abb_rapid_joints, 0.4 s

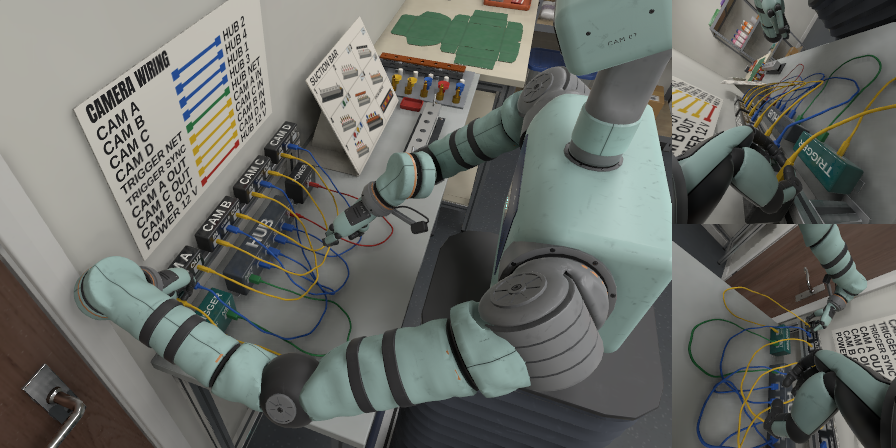R joints 41 17 -52 132 64 -139 74, 345 -6 168, 26 -26 -93, 70 71 0, 10, tips 14 23 91, 14 55 92, 5 36 63. L joints 54 29 -10 57 109 -115 -47, 574 214 138, 15 -2 -99, 11 99 0, 0, tips 19 -32 89, 16 -47 91, 5 -37 53. Torso joints 329. Base. Camera 151 555 829, 24 -65 -72, -94 -35 0
T_ROB_R: MoveAbsJ [41.0,16.7,-52.2,131.9,63.9,-138.7,74.4], vmax, fine, tool0;
T_ROB_R: g_MoveTo 10.3;
T_ROB_R: Set_thumb [14.4,23.0,90.6];
T_ROB_R: Set_index [14.4,55.4,92.0];
T_ROB_R: Set_middle [5.4,36.3,62.7];
T_ROB_L: MoveAbsJ [53.6,28.5,-10.0,56.9,108.8,-115.4,-47.0], vmax, fine, tool0;
T_ROB_L: g_MoveTo 0.0;
T_ROB_L: Set_thumb [18.5,-31.8,89.4];
T_ROB_L: Set_index [15.7,-46.9,91.5];
T_ROB_L: Set_middle [5.5,-37.3,53.0];
Set_torso [329.3];
Set_base [0.0,0.0,0.0];

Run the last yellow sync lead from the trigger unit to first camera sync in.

T_ROB_R: MoveAbsJ [41.0,16.8,-52.2,131.7,63.8,-138.4,74.2], vmax, fine, tool0;
T_ROB_R: g_MoveTo 10.4;
T_ROB_R: Set_thumb [14.6,23.5,90.6];
T_ROB_R: Set_index [14.1,55.4,91.9];
T_ROB_R: Set_middle [5.4,36.1,62.0];
T_ROB_L: MoveAbsJ [52.9,28.7,-9.9,58.2,107.6,-114.0,-45.7], vmax, fine, tool0;
T_ROB_L: g_MoveTo 0.5;
T_ROB_L: Set_thumb [18.1,-50.3,77.3];
T_ROB_L: Set_index [19.7,-28.7,78.0];
T_ROB_L: Set_middle [5.5,-37.4,53.0];
Set_base [0.2,0.0,0.0];
